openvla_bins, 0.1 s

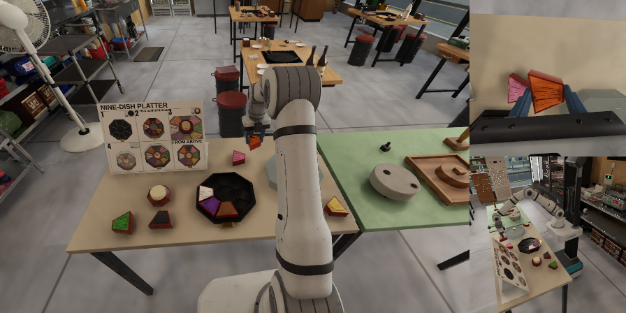R 88 -75 912, 0 71 71, 98 -14 14, 55. Base. Camera 1486, 0 -71 -71

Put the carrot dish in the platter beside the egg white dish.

119 135 121 128 138 137 105 128 128 128
